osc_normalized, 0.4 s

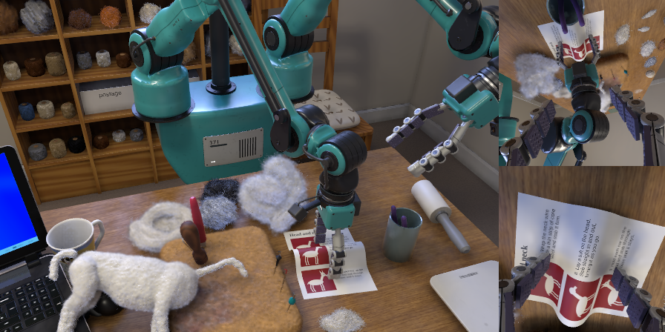R 573 68 12, 0 0 -100, 99 -15 0, 89. L 593 187 258, -11 -70 -71, 99 -14 -1, 80. Camera 1139 -282 704, -77 25 -58, 30 95 0

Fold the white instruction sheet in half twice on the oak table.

[0.003, 0.000, 0.026, 0.010, -0.005, 0.000, -0.23, 0.000, 0.000, 0.000, 0.000, 0.000, 0.000, -0.38]
